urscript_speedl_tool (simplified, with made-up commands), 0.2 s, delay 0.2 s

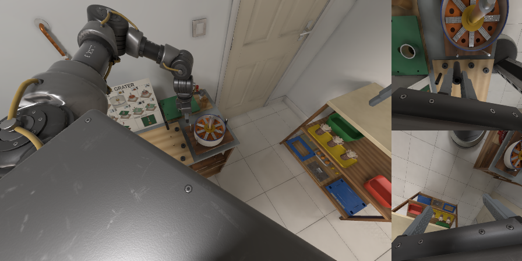R 525 278 225, 0 100 0, -85 0 53, 110. L -49 598 451, 0 100 0, 13 0 -99, 17. Base. Head 32 59. Camera 814, 0 86 51, 100 0 0

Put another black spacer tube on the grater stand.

right: speedl(in_tool([0.000, 0.000, 0.000, 0.00, 0.00, 0.00]), a=5)
right: rq_move(0)
left: speedl(in_tool([0.000, 0.000, 0.002, 0.00, 0.00, 0.00]), a=5)
left: rq_move(234)
set_base([0.000, 0.000, 0.00])
set_head([0.00, 0.00])
